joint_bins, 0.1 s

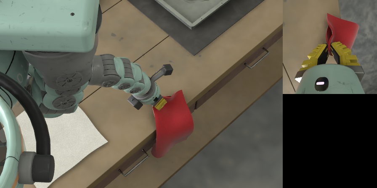R joints -18 -8 -31 23 -55 -14 -31, 414 221 46, 36 18 -92, 67 -73 12, 2. Torso joints 833. Camera 409 -477 1259, -3 51 -86, 100 4 -1

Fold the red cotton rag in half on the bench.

110 132 130 124 103 126 176 8 128
